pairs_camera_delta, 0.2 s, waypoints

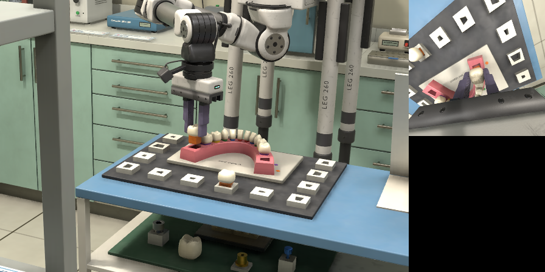R -19 -15 1509, -4 95 31, -76 -23 61, 29. Camera 554, 3 -95 -32

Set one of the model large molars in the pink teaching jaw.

position x=-1 y=+13 z=+5 grip=-6
